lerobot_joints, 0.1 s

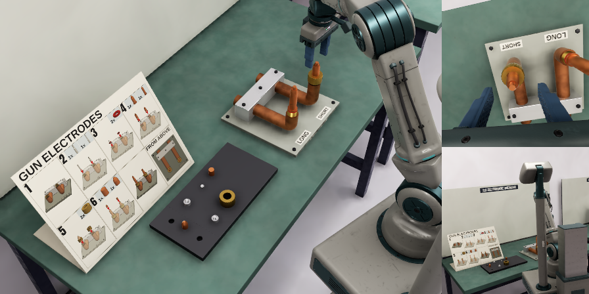R joints -15 26 -39 94 17 66 140, 552 -121 1029, -1 -1 -100, -22 98 -1, 59. Torso joints 486. Camera -264 745 1979, 55 -37 -75, -58 -82 -3
{"j1.pos": -15.3, "j2.pos": 26.3, "j3.pos": -38.8, "j4.pos": 94.3, "j5.pos": 16.9, "j6.pos": 65.8, "j7.pos": 139.7, "grip.pos": 54, "t1.pos": 485.5}

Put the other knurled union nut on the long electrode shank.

{"j1.pos": -16.4, "j2.pos": 21.0, "j3.pos": -34.8, "j4.pos": 94.5, "j5.pos": 12.3, "j6.pos": 68.6, "j7.pos": 124.7, "grip.pos": 54, "t1.pos": 485.5}
